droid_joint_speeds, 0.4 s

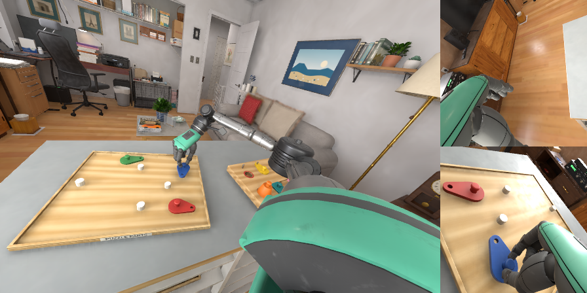R joints 85 76 -68 76 122 -87 -84, 515 -427 48, 1 0 -100, 13 99 0, 6, tips 15 31 124, 16 60 125, 7 44 69, -9 40 61, -21 40 55. L joints 126 55 -53 109 89 -116 51, 448 220 385, 0 0 -100, -100 0 0, 96, tips 15 12 123, 21 -106 124, 4 -106 125, -13 -107 122, -28 -104 102. Torso joints 151. Base. Head -55 20. Camera 179 -77 415, 43 -77 -47, -79 -57 21

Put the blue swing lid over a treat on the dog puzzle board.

[-0.01, 0.37, 0.12, -0.08, 0.05, 0.12, 0.39, 1.00, 0.000, 0.001, -0.002, 0.000, 0.000, 0.000, 0.000, 0.000, -0.011, -0.002, 0.002, -0.010, -0.002, 0.001, -0.006, 0.00, 0.00, 0.00, 0.00, 0.00, 0.00, 0.00, 0.00, 0.000, 0.000, 0.000, 0.000, 0.000, 0.000, 0.000, 0.000, 0.000, 0.000, 0.000, 0.000, 0.000, 0.000, 0.000, 0.000, 0.000, 0.000, 0.000, 0.00, 0.00]
